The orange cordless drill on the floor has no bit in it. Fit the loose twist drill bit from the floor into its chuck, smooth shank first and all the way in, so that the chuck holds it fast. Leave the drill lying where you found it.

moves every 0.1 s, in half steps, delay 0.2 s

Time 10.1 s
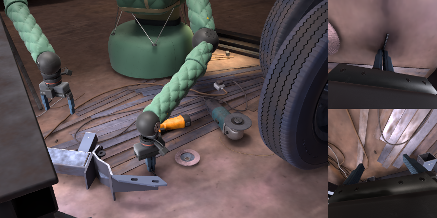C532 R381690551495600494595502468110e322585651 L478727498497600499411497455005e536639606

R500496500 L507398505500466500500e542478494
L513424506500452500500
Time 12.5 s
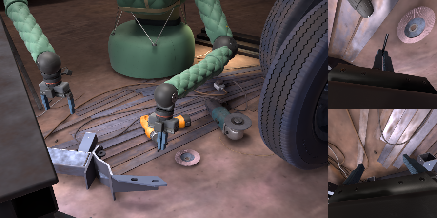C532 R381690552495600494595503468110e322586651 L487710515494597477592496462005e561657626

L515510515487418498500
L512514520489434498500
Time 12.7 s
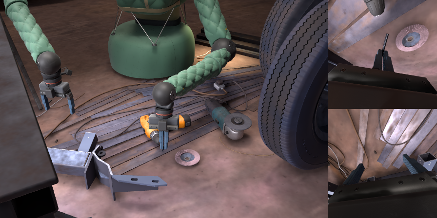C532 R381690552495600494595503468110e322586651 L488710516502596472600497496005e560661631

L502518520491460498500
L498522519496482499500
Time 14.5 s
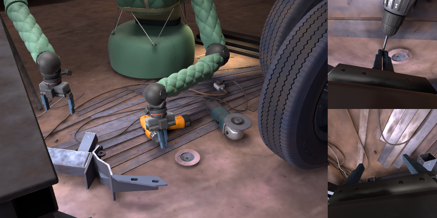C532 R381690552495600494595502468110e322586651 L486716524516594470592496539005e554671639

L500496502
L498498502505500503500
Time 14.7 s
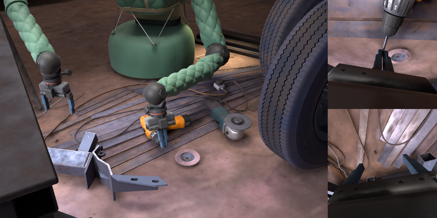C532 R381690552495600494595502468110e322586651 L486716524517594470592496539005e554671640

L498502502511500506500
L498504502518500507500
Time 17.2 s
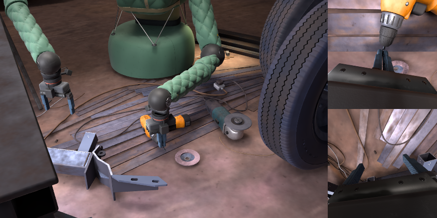C532 R381690552495600494595502468110e322586651 L483718530504600500593496538005e548670636

L503496493
L501496494
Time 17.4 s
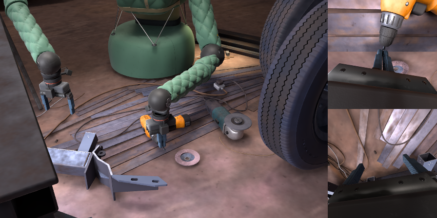C532 R381690552495600494595502468110e322586651 L484718530504600501593496538005e548670636

hold
hold
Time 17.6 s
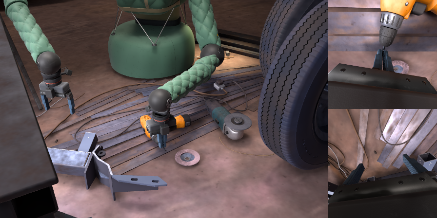C532 R381690552495600494595502468110e322586651 L484718529504600501592496538005e548670636

L499496496498500500517
hold
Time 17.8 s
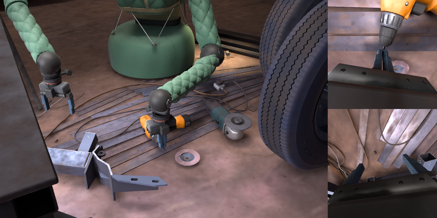C532 R381690552495600494595502468110e322586651 L484718529504600501592496538005e548670636

hold
hold
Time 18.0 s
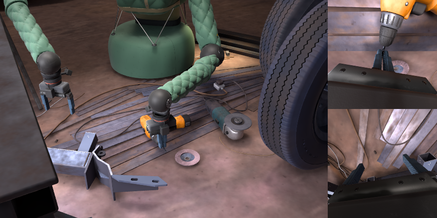C532 R381690552495600494595502468110e322586651 L484718529504600501593496538017e548670636

L502494502500500500509
L502476502
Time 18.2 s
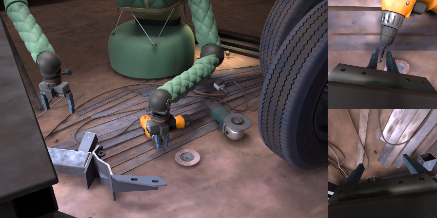C532 R381690552495600494595502468110e322586651 L484718529504600501592496538022e547669635

L502452498500500500515e508488488
L502424489
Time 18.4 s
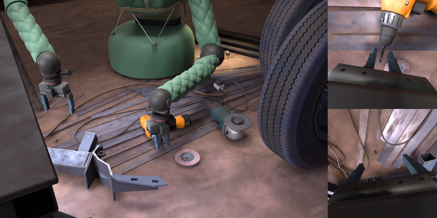C532 R381690552495600494595502468110e322586651 L484718529504600501592496538031e548669636

L506408480500500500510
L510406476
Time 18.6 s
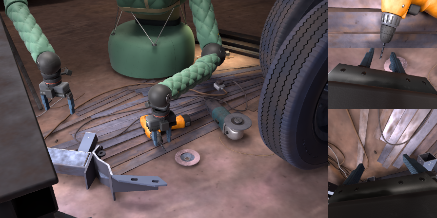C532 R381690552495600494595502468110e322586651 L484712528504600501592496538046e549668635

L510422478502500500504
L507444482
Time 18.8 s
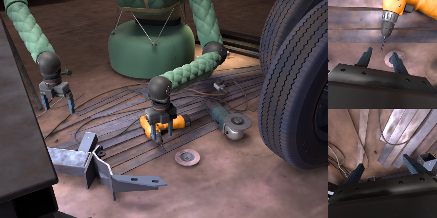C532 R381690552495600494595502468110e322586651 L485701526504600501592496538056e550666632

L504462487
L503482495
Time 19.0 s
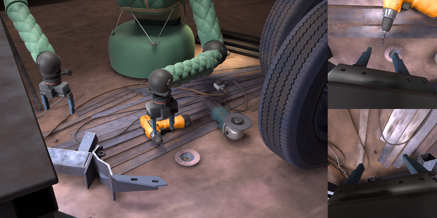C532 R381690552495600494595502468110e322586651 L485694524504600501593496538060e550663629

L502492498
hold
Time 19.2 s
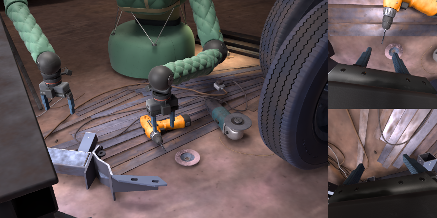C532 R381690552495600494595502468110e322586651 L486691523504600501592496538060e549661627

L500498500
hold
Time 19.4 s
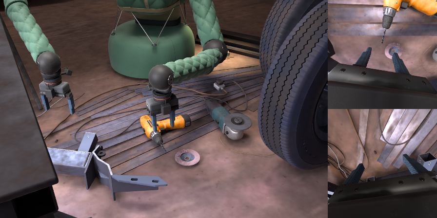C532 R381690552495600494595502468110e322586651 L486691522504600501592496538060e549661627

hold
hold
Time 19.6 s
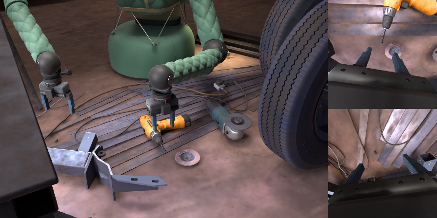C532 R381690552495600494595502468110e322586651 L486691522504600501593496538060e549661627

hold
hold
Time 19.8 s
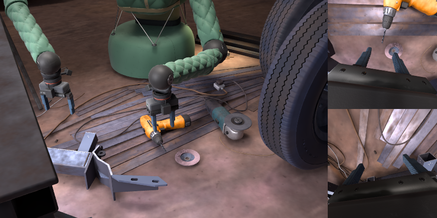C532 R381690552495600494595502468110e322586651 L486691522504600501593496538060e549661627

hold
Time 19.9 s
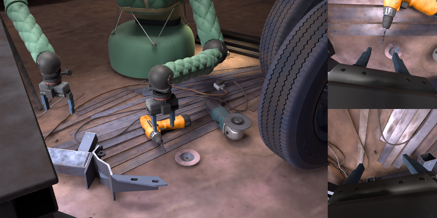C532 R381690552495600494595502468110e322586651 L486691522504600501593496538060e549661627

hold
hold
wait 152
done
